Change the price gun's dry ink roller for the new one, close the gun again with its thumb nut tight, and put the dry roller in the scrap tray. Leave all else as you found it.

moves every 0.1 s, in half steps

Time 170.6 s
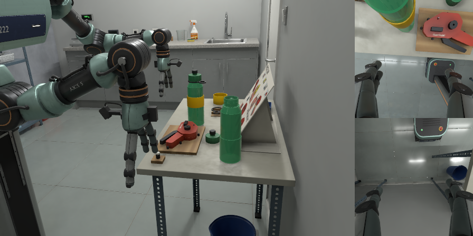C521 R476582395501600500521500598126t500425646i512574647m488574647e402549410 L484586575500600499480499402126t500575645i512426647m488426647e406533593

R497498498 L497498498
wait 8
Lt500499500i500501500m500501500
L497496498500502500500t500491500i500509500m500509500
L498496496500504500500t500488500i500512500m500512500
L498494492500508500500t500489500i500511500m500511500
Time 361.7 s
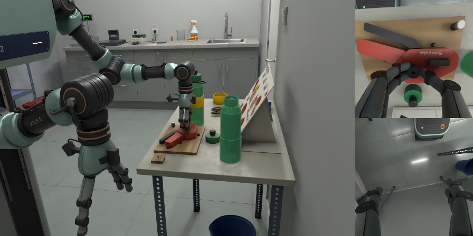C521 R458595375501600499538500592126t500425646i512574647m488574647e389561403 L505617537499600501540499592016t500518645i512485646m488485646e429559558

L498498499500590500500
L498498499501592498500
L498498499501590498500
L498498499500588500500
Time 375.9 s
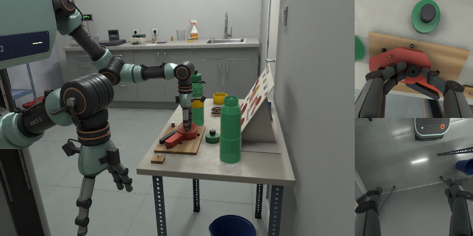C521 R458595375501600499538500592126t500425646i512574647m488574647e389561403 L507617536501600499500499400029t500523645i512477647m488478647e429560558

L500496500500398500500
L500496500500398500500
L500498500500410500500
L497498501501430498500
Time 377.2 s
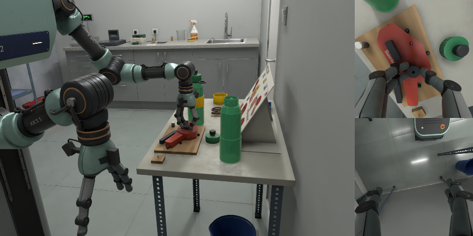C521 R458595375501600499538500592126t500425646i512574647m488574647e389561403 L506617537501600500575499434020t500520646i512482647m488482647e429560557

Lt500499500i500501500m500501500
Lt500495497i500504498m500505498
L498498499t500489495i500508497m500509496
Lt500485494i500511496m500512495
hold
L498496499500504500500t500486494i500511496m500512496
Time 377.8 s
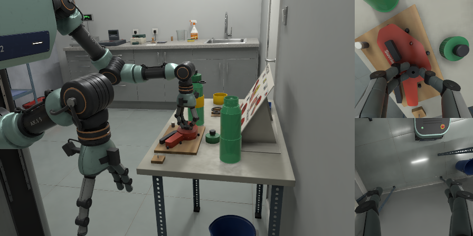C521 R458595375501600499538500592126t500425646i512574647m488574647e389561403 L506617537501600500575500434017t500518645i512484646m488484646e429560557

L498496499500516500500
L498496499500532500500
L498496499501554498500
L497498501499568497500
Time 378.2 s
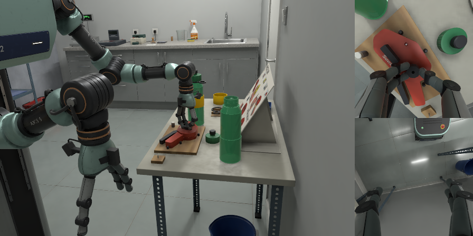C521 R458595375501600499538500592126t500425646i512574647m488574647e389561403 L507617537501600500557500418017t500518645i512484646m488484647e429560557

L496498500498574499500
L496496500500574500500
L497496501500576500500
L497498501500576500500
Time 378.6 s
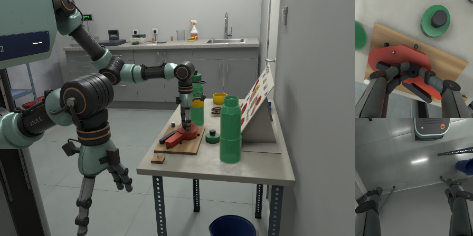C521 R458595375501600499538500592126t500425646i512574647m488574647e389561403 L507617537501600499504499400017t500518645i512484646m488484647e429560558

L497498501500578500500
L497496501500576500500
L497496501500576500500
L498496499500576500500
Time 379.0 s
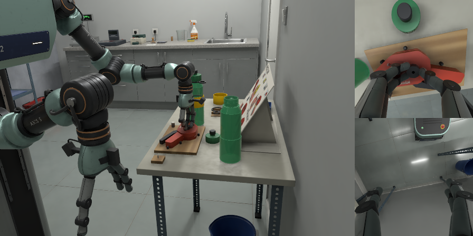C521 R458595374501600499538500592126t500425646i512574647m488574647e389561403 L507617536500600499448499415017t500518645i512484646m488484647e429560558

L497498501500576500500
L497498501500578500500
L497496501500576500500
L498496499500576500500
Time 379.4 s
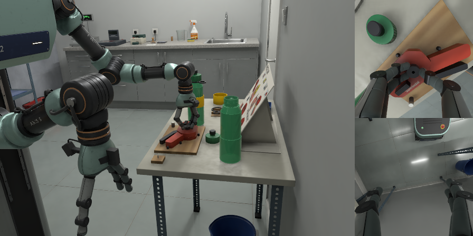C521 R458595374501600499538500592126t500425646i512574647m488574647e389561403 L506617536499600499410499457017t500518645i512484646m488484647e429560558

L498498499500574500500
L497496501500576500500
L497496501500576500500
L498498499500576500500
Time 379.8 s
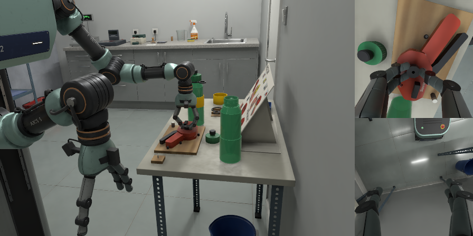C521 R458595375501600499538500592126t500425646i512574647m488574647e389561403 L506617535499600500401499513017t500518645i512484646m488484647e429560558

L497496501500576500500
L497496501500576500500
L497498501500576500500
L498496499500578500500
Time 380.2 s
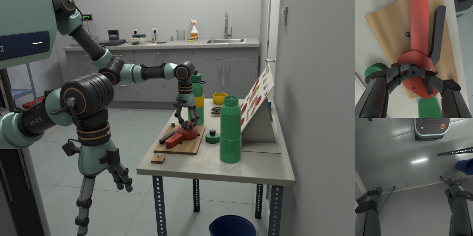C521 R458595375501600499538500592126t500425646i512574647m488574647e389561403 L505617536499600500425499566017t500518645i512484646m488484647e428560558

L498496499500574500500
L498498499500574500500
L498498499500576500500
L498498499500574500500
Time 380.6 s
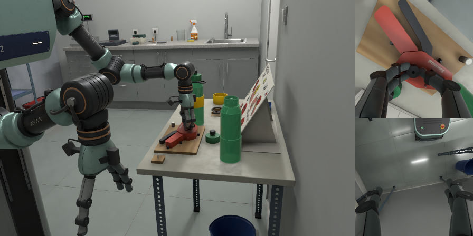C521 R458595375501600499538500592126t500425646i512574647m488574647e389561403 L505617536499600501473499596017t500518645i512484646m488484647e429560558

L498496499500576500500
L498496499500574500500
L500496500500574500500
L500496500500576500500
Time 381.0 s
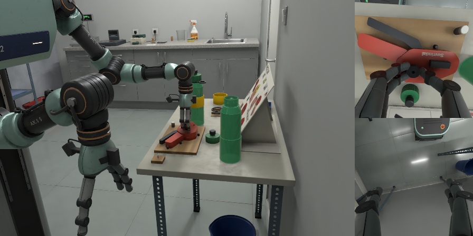C521 R458595375501600499538500592126t500425646i512574647m488574647e389561403 L505617537499600501529500596017t500518645i512484646m488484647e429559558

L498496499501576498500
L498496499501576498500
L497496501500576500500
L497496501500576500500
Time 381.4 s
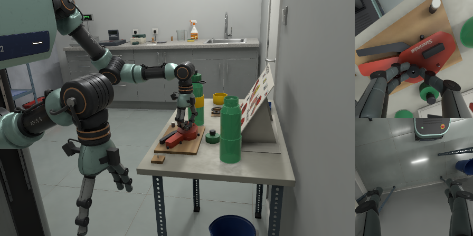C521 R458595375501600499538500592126t500425646i512574647m488574647e389561403 L505617537500600501576499564017t500518645i512484646m488484647e429559558

L497498501500578500500
L498498499500572500500
L498496499501560498500
L498496499501544498500
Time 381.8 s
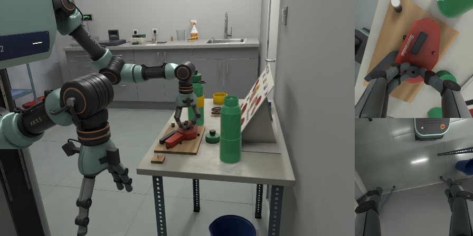C521 R458595375501600499538500592126t500425646i512574647m488574647e389561403 L506617537501600501599499516017t500518645i512484646m488484647e429559558

L498496499500522500500
hold
hold
hold
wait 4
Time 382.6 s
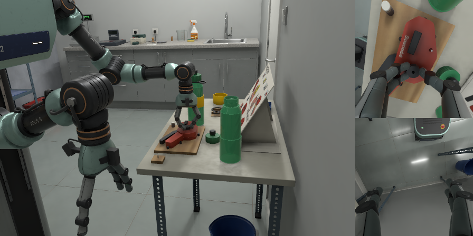C521 R458595375501600499538500592126t500425646i512574647m488574647e389561403 L506617537501600501600499507018t500519645i512484646m488483647e429559558

hold
Lt500493498i500505498m500506498
Lt500499500i500501500m500501500
Lt500502500i500499500m500499500
L497496498t500503500i500497500m500497500
Lt500503500i500496500m500496500
Lt500503500
Lt500501500
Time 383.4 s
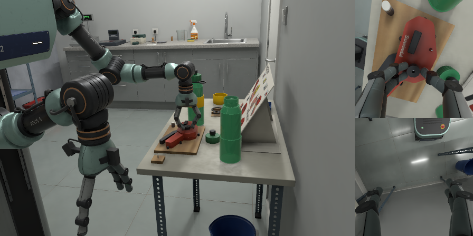C521 R458595375501600499538500592126t500425646i512574647m488574647e389561403 L506617537501600501600499507026t500523645i512480647m488479647e429559558

Li500498500m500497500
L497498501t500501500i500498500
hold
L497498501500488500500
L497498501500468500500
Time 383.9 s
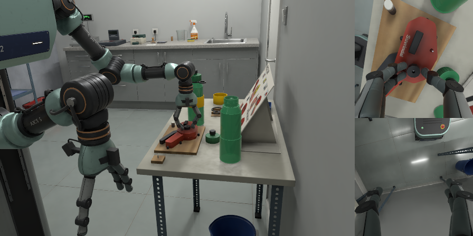C521 R458595375501600499538500592126t500425646i512574647m488574647e389561403 L506617537501600501599499514029t500524645i512478647m488477647e429559558

L497496501500442500500
L497496501500416500500
L498498499500402500500
L498498499501400498500
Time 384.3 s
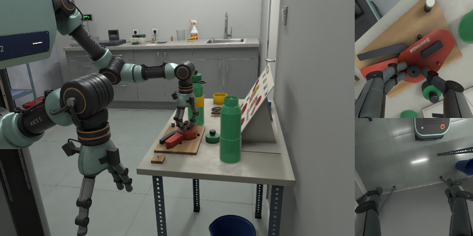C521 R458595375501600499538500592126t500425646i512574647m488574647e389561403 L505617537500600501571499570029t500524645i512478647m488477647e429559558

L498498499501398498500
L496498500500396500500
L496498500500396500500
L497498501500398500500
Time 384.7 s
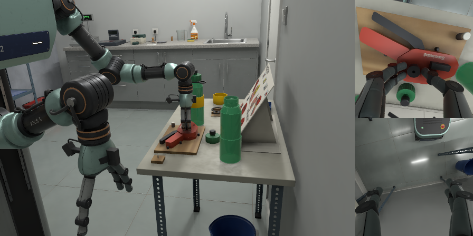C521 R458595375501600499538500592126t500425646i512574647m488574647e389561403 L505617536500600501501499600029t500524645i512478647m488477647e429560558

L496498500500396500500
L496496500500396500500
L497496498500398500500
L498498499500398500500
